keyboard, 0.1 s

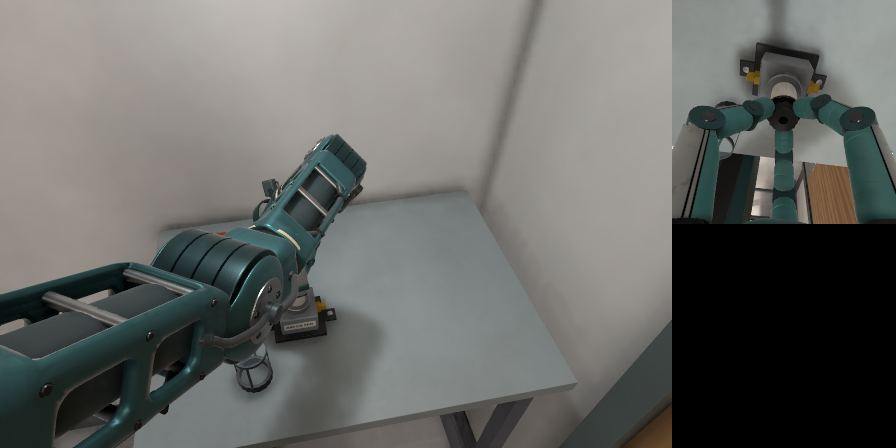R -76 595 472, 0 100 -1, 99 -1 -16, 22, tips 0 -19 153, 16 9 152, -18 10 152. Base. Camera 716, -1 71 71, 100 1 0

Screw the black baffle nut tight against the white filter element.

> e10 x16 thumb 0 1 0 index -1 -1 -1 middle 2 -1 -1
